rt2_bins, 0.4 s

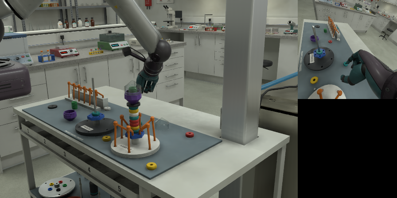R 529 -87 150, -25 23 -94, 67 74 0, 27, tips 15 17 125, 15 76 125, 7 43 74, -10 40 66, -21 39 60. Base. Camera -201 -950 486, 65 70 -29, 73 -68 -3

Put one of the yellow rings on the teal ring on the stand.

0 106 54 133 129 128 96 183 128 128 128 128 128 128 128 128 128 128 128 128 128 128 128 128 128 128
